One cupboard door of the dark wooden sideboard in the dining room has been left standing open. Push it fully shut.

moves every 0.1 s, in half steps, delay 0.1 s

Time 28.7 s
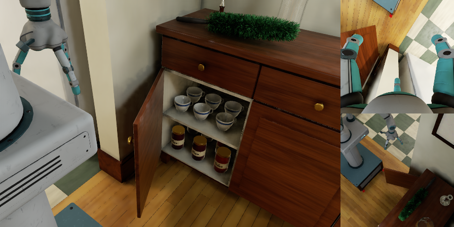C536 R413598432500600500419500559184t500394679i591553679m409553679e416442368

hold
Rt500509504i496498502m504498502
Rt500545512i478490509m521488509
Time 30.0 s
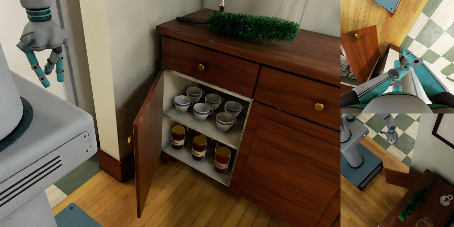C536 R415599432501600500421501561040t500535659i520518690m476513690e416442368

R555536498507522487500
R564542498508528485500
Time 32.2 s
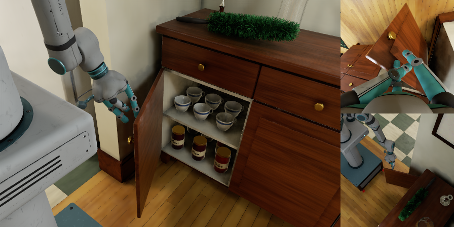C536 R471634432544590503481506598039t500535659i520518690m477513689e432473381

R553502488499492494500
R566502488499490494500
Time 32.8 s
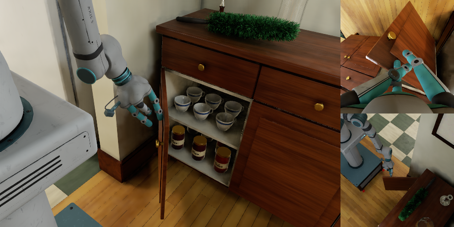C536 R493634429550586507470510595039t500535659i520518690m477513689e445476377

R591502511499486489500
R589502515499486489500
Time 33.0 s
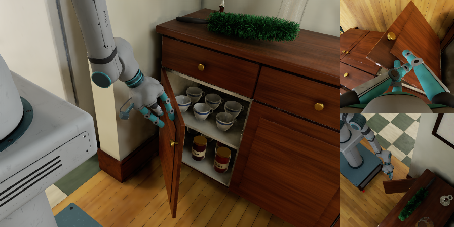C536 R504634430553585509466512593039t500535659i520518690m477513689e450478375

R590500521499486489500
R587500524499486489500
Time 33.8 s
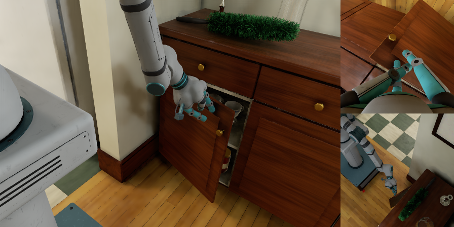C536 R542635444562576519449521583039t500535659i520518690m477513689e468492374

R549500542501488493500
R539500536501490493500
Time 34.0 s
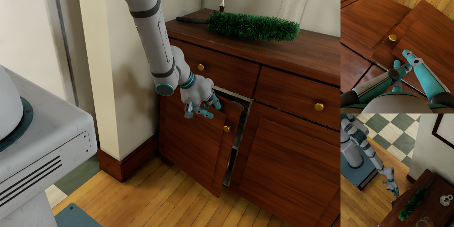C536 R548635449563575522446523581039t500535659i520518690m477513689e471496375

R530500532499492494500
R526500529500494496500
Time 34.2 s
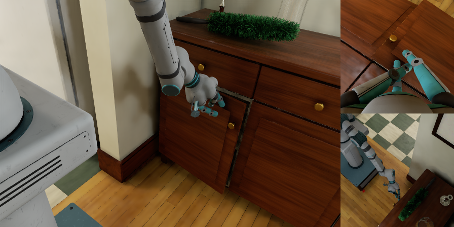C536 R552635453564573524443524579039t500535659i520518690m477513689e473499376

R522500525500494496500
R517500520
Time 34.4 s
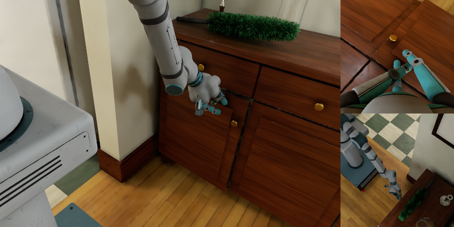C536 R555635456565572525442525578039t500535659i520518690m477513689e474501377

R516498518501496497500
R513500516501496497500
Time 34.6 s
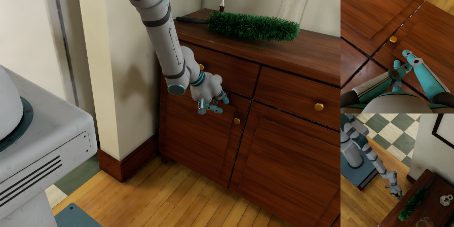C536 R557635458565572525441526577039t500535659i520518690m477513689e475503378

R508498511
hold
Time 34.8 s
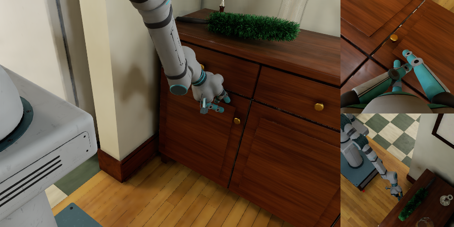C536 R559635460565571526441527576038t500535659i520518690m479512689e476504378

hold
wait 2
R489498483m497501501
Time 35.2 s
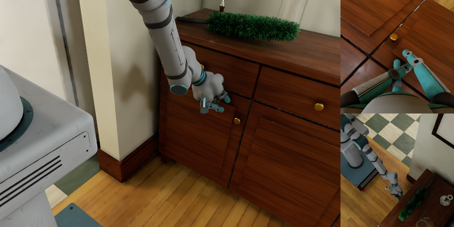C536 R559635460565571526441527576038t500535659i520518690m479511689e476505378

R475496466499500503500
R463490447497500511500
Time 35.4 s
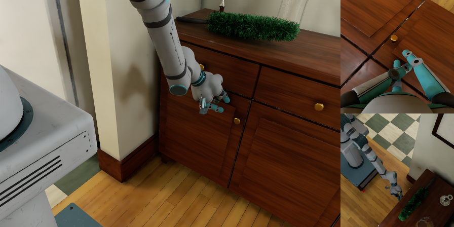C536 R557635458565571526440527576039t500535659i520518690m477512689e475504377

R455480435493500517500
R450470429491500518500
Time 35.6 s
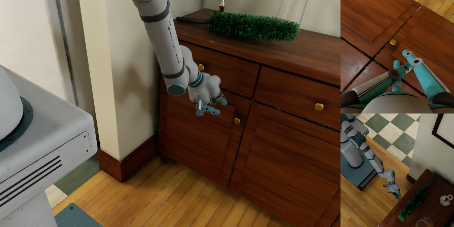C536 R552633451562574526439525575040t500535659i520518690m476513690e474499375

R451464428491500518500m501500500e490414472
R461466442493500513500e490430476
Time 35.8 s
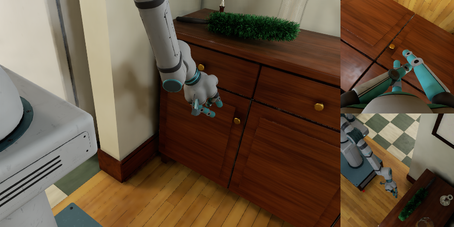C536 R546630444557579524437523574040t500535659i520518690m476513690e473490371

R472472460497502506500e488452481
R486486478
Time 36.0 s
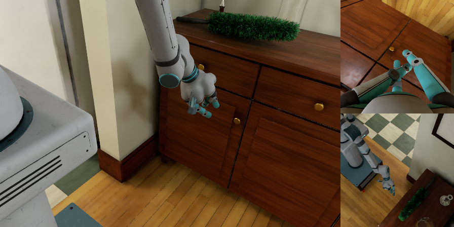C536 R542626438554581522436522574039t500535659i520518690m477513690e472482368

R495496491
R499500498498500501500
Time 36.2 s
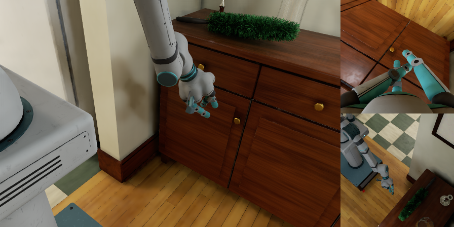C536 R541625436554582522437522574039t500535659i520518690m477513690e471479366

hold
hold
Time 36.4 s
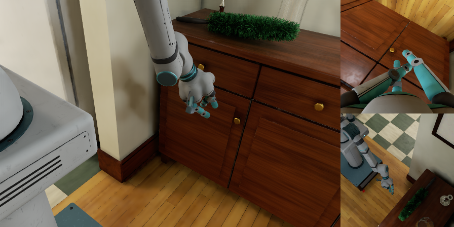C536 R541625436553582522437522574039t500535659i520518690m477513690e471479366

hold
hold
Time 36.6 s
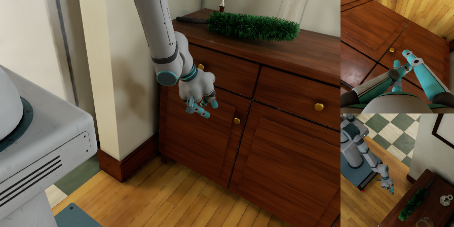C536 R541625436553582521437522574039t500535659i520518690m477513690e471479367

hold
hold
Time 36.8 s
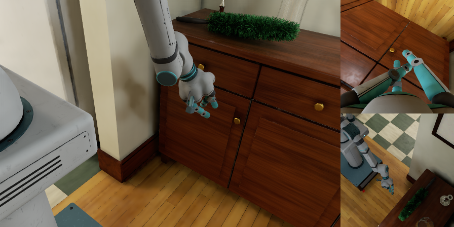C536 R541625436553582521437522574039t500535659i520518690m477513690e471479367

hold
hold
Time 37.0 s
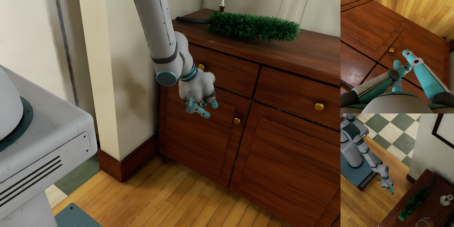C536 R541625436553582521437522574039t500535659i520518690m477513690e471479367

hold
hold
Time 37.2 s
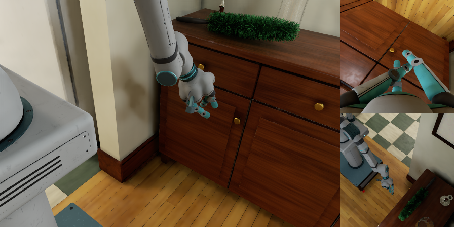C536 R541625436553582521437522574039t500535659i520518690m477513690e471479367

done
